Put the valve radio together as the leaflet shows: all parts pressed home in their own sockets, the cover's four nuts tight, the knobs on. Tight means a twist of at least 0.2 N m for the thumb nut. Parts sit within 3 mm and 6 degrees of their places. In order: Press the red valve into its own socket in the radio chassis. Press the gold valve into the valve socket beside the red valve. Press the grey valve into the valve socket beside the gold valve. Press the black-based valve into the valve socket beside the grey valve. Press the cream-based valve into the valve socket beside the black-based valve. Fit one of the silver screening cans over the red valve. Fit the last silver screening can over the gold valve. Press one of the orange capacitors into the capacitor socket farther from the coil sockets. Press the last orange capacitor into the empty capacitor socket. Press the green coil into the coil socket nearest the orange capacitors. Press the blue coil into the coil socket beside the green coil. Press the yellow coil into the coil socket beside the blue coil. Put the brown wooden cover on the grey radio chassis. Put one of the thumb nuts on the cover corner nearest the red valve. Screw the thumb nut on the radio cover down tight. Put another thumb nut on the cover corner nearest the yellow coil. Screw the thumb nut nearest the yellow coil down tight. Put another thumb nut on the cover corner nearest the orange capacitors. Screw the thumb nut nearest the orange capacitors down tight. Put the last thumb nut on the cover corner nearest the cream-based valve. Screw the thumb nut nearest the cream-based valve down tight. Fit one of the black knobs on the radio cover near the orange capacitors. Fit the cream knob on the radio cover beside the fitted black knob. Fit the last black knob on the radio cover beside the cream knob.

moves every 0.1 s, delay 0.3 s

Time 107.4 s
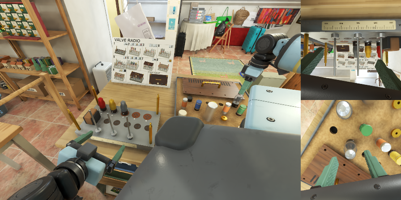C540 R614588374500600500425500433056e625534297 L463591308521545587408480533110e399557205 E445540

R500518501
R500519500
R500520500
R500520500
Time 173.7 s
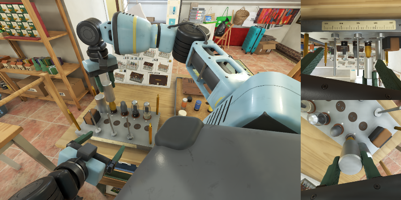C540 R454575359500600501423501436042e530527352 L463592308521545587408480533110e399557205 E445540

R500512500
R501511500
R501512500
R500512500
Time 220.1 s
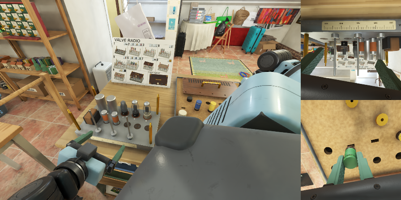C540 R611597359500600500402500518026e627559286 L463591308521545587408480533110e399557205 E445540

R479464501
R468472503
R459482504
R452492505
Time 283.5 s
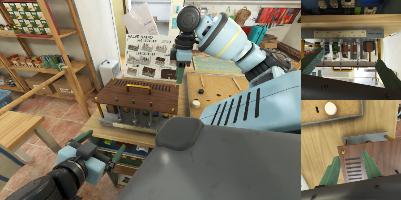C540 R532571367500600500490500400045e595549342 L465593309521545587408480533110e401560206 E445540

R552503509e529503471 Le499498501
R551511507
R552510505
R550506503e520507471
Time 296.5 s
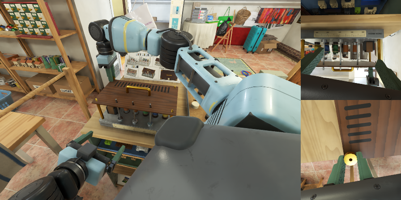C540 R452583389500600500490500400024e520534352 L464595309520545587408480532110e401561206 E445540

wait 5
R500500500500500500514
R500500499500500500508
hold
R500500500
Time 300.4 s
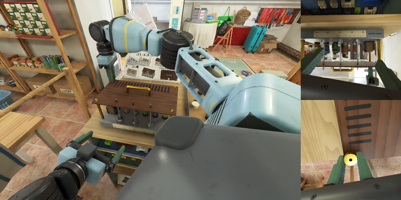C540 R453583388500600500490501400025e521534352 L464595309520545587408480532110e401561206 E445540

R500500500500516500500
R500500499500516500500
R500500499500515500500
R500500499500515500500
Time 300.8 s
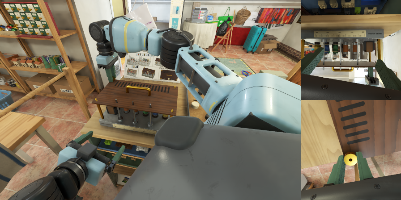C540 R453583389500600500476500403025e520534352 L464595309520545587408480532110e401561206 E445540

R500500500500516500500
R500500500500516500500
R500500500500515500500
R500500500500515500500
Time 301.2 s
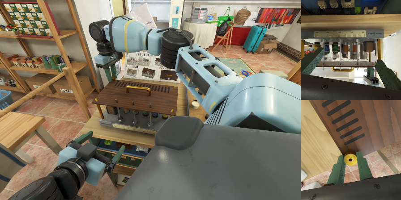C540 R453583388500600501454501411025e521534352 L464595309520545587408480532110e401561206 E445540

R500500500500516500500
R500500500500516500500
R499500500500515500500
R499500500500515500500
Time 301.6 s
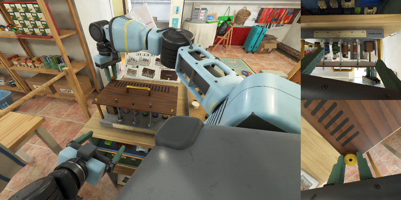C540 R453583389500600501435501424025e520533352 L464595309520545587408480532110e401561206 E445540

R500500499500515500500
R500500500500516500500
R500500500500516500500
R500500500500512500500
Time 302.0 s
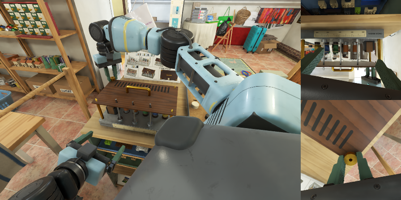C540 R453583389500600500419501441025e520533352 L464595309520545587408480532110e401561206 E445540

hold
hold
R499500499500503500500
R500500499500514500500
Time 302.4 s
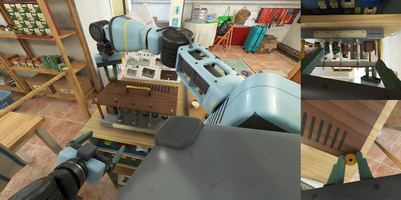C540 R453583389501600500409501458025e520533352 L464595309520545587408480532110e401561206 E445540

R500500499500527500500
R500500500500533500500
R500500500500534500500
R500500500500535500500
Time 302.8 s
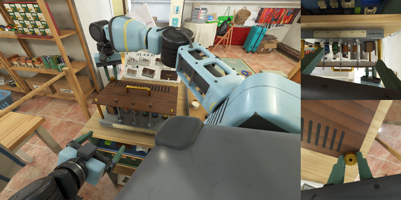C540 R453583389500600500404501471025e520532352 L464595309520545587408480532110e401561206 E445540

R500500500500535500500
R500500499500534500500
R500500499500534500500
R500500499500534500500
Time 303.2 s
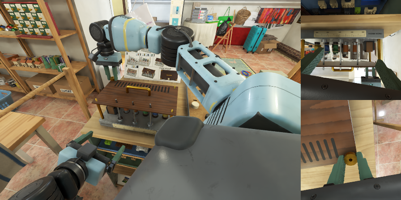C540 R453583389501600500402501522025e520532352 L464595309520545587408480532110e401561206 E445540

R500500500500535500500
R500500500500535500500
R500500500500534500500
R500500500500534500500
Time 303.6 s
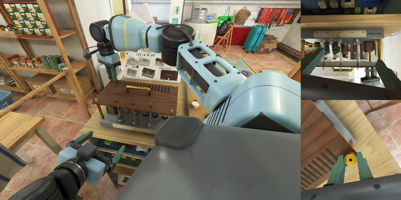C540 R453583388501600500426501567025e521531352 L464595309520545587408480532110e401561206 E445540

R500500500500534500500
R500500500500532500500
R500500500500521500500
hold
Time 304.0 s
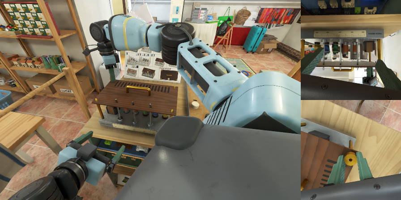C540 R453583388500600499468501595025e521530352 L464595309520545587408480532110e401561206 E445540

hold
hold
R500500500500500500514
hold
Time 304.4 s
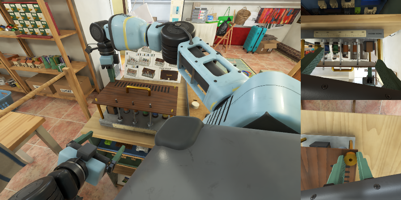C540 R453583388500600499492501600025e521529351 L464595309520545587408480532110e401561206 E445540

hold
hold
hold
hold
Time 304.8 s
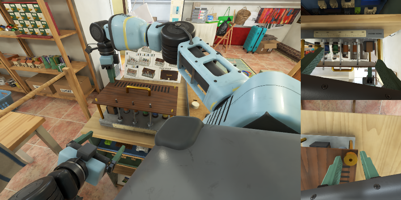C540 R453583388500600499492501600039e521529351 L464595309520545587408480532110e401561206 E445540

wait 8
R500500500500493500500
R500500500500481500500
R499500500500472500500
R499500500500469500500
R500500500500469500500
R500500500500469500500
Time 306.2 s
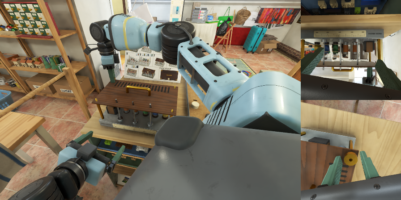C540 R453583388500600499474501597039e521529351 L464595309520545587408480532110e401561206 E445540

R500500500500469500500
R500500500500469500500
R500501500500469500500
R500501500500469500500
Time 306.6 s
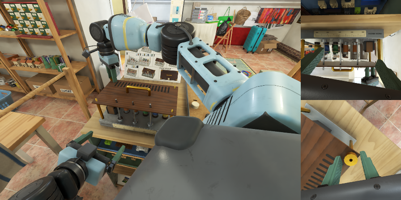C540 R453583388500600500433501575039e521529351 L464595309520545587408480532110e401561206 E445540

R500500500500469500500
R500499500500469500500
R500500499500468500500
R500500499500468500500
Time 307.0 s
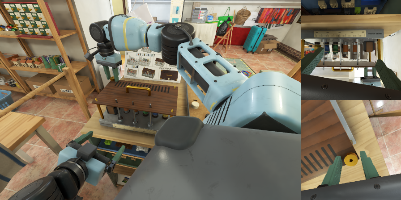C540 R453583388501600500407501537039e521530352 L464595309520545587408480532110e401561206 E445540

R500500500500469500500
R500500501500469500500
R500500501500469500500
R499500500500469500500
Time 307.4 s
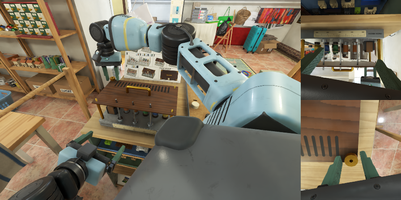C540 R453583388500600500400500491039e521530352 L464595309520545587408480532110e401561206 E445540

R499500500500469500500
R499500500500469500500
R500500500500469500500
R500500500500469500500
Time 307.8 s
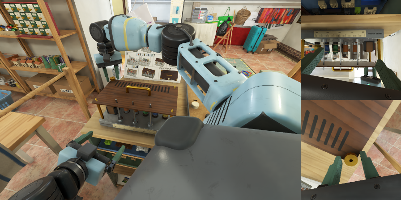C540 R453583388500600500415500447039e521530352 L464595309520545587408480532110e401561206 E445540

R500500500500469500500
R500500500500469500500
R500500500500469500500
R500500500500469500500
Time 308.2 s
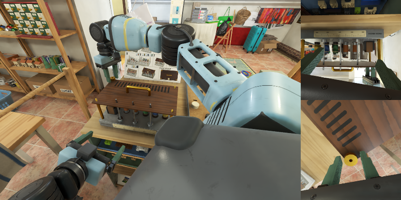C540 R453583388500600500448500415039e521530352 L464595309520545587408480532110e401561206 E445540

R500500500500469500500
R500500500501476500500
R500500500501488500500
hold
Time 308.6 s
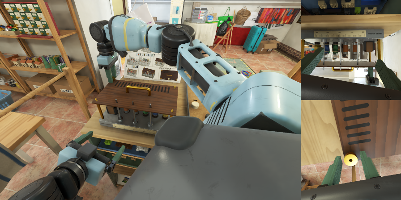C540 R453583388500600500491500400039e521531352 L464595309520545587408480532110e401561206 E445540

hold
hold
R501500501
hold
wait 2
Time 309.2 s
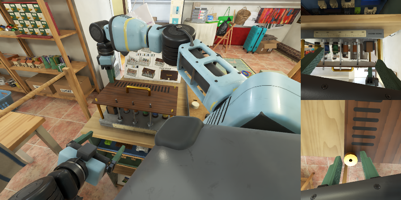C540 R453583388500600501508501400039e521531352 L464595309520545587408480532110e401561206 E445540

R500500500500500500497
hold
R500500500500500500497
hold
R500500500500500500497
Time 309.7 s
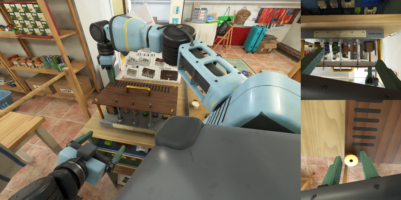C540 R453583389500600501508501400036e521531352 L464595309520545587408480532110e401561206 E445540

hold
R500500500500500500497
hold
R500500500500500500497
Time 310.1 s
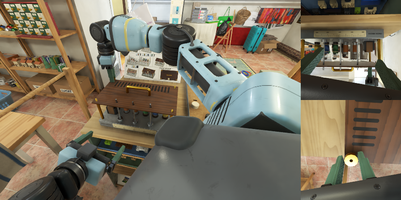C540 R453583389500600501508501400030e521531352 L464595309520545587408480532110e401561206 E445540

hold
R500500500500500500497
hold
hold
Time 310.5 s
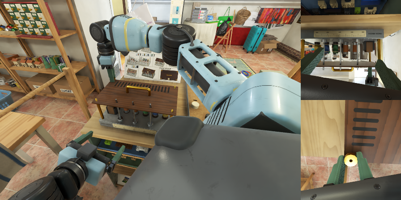C540 R453583389500600501508501400025e521531352 L464595309520545587408480532110e401561206 E445540

R500500500500500500497
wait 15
R500500500500509500500
R500500500500525500500
R500500500500536500500
R499500500500540500500
R499500500500540500500
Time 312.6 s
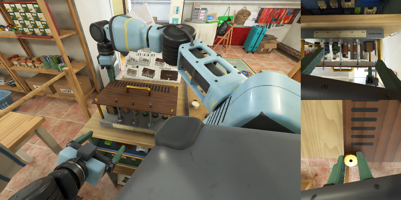C540 R453583388500600501498501400025e521531352 L464595309520545587408480532110e401561206 E445540

R499500500500540500500
R500500500500540500500
R500500500500540500500
R500500500500540500500
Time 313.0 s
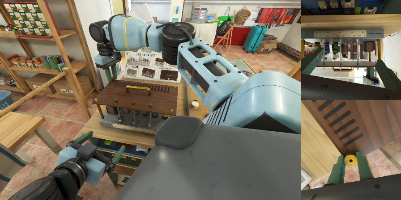C540 R453583388500600501443501418025e521529352 L464595309520545587408480532110e401561206 E445540

R500500500500541500500
R500500500500541500500
R500500500500540500500
R500500500500540500500
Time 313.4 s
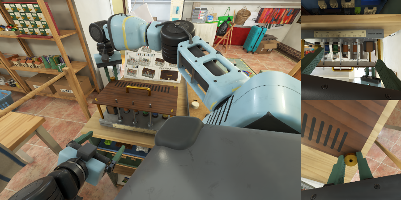C540 R453583388501600501407501464025e520528351 L464595309520545587408480532110e401561206 E445540

R500500500500540500500
R500500500500540500500
R500500500500540500500
R500500500500541500500
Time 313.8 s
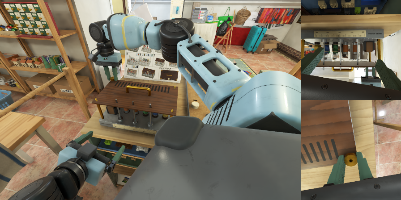C540 R453583388501600500403501523025e520527351 L464595309520545587408480532110e401561206 E445540

R500500500500541500500
R500500500500540500500
R500500500500540500500
R500500500500540500500
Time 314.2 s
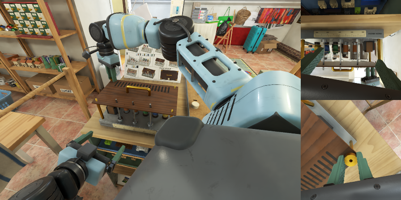C540 R453583388501600499433501574025e520526350 L464595309520545587408480532110e401561206 E445540

R500500500500531500500
R500500500500515500500
R500500500500504500500
hold
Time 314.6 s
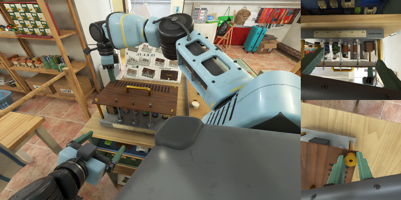C540 R453583388500600499485501599025e519525350 L464595309520545587408480532110e401561206 E445540

hold
R500500500500500500514
hold
hold
hold
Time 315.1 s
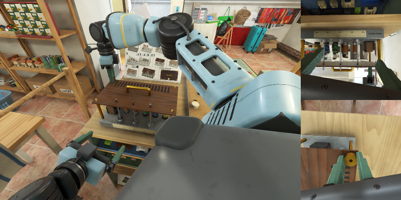C540 R453583388500600499492501600025e519524350 L464595309520545587408480532110e401561206 E445540

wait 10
R500500500500493500500
R500500500500481500500
R500500500500472500500
R500500500500469500500
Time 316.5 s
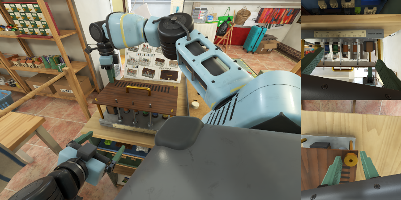C540 R453583388500600499491501600039e519524350 L464595309520545587408480532110e401561206 E445540

R501500500500469500500
R501500500500469500500
R500500500500469500500
R500500500500469500500
